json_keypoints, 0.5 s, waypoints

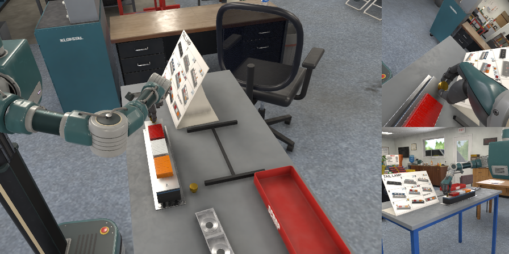R 469 136 92, 0 0 -100, -28 96 0, 19, tips 15 30 124, 23 64 125, 5 64 125, -10 43 56, -22 42 51. Base. Camera 569 -887 828, 4 78 -62, 99 -9 -5
{"arm": {"points": [469.3, 136.9, 212.3, 474.7, 117.8, 92.4, 463.7, 155.0, 92.2], "thumb": [15.5, 30.4, 123.8], "index": [23.5, 64.2, 125.1], "middle": [4.6, 64.1, 124.9], "ring": [-10.0, 42.8, 55.5], "little": [-22.0, 41.9, 50.7]}, "base": [0.0, 0.0, 0.000]}

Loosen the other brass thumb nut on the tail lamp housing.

{"arm": {"points": [469.4, 137.8, 212.0, 481.7, 135.7, 92.0, 458.3, 139.7, 91.9], "thumb": [17.5, 58.7, 112.3], "index": [21.1, 47.5, 119.1], "middle": [5.4, 49.7, 118.5], "ring": [-10.1, 43.0, 55.3], "little": [-21.4, 41.9, 51.4]}}
